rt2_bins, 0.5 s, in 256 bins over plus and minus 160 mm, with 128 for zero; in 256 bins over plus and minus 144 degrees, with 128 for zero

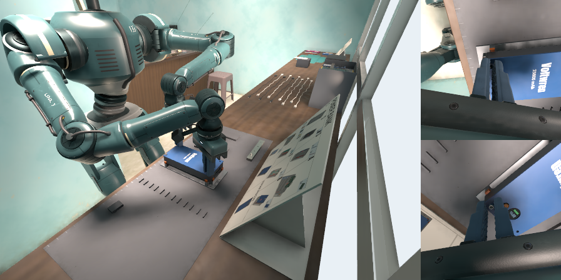R 518 -78 63, 0 0 -100, -88 47 0, 11. L 349 -10 62, 0 0 -100, 94 -33 0, 5. Base. Camera 754 -465 462, -43 72 -54, 85 52 2

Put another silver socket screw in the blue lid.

0 128 128 128 128 128 128 229 124 130 128 128 128 128 255 128 128 128
